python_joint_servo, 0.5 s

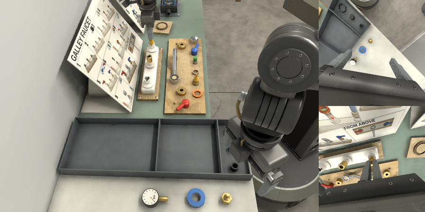R joints 106 48 -122 92 -70 10 -19, 536 -423 117, 0 0 -100, -48 -88 0, 7. L joints 110 24 -110 78 -83 20 142, 602 250 239, 0 0 -100, 0 100 0, 110. Torso joints 784. Camera 838 406 761, -22 -58 -78, -90 42 -7
right.servo_j([1.844, 0.846, -2.128, 1.600, -1.214, 0.167, -0.337])
right.gripper.move(0.007)
left.servo_j([1.928, 0.427, -1.912, 1.362, -1.456, 0.356, 2.471])
left.gripper.move(0.110)
torso.move(0.784)

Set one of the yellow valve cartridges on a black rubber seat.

right.servo_j([1.817, 0.843, -2.128, 1.588, -1.194, 0.153, -0.342])
right.gripper.move(0.005)
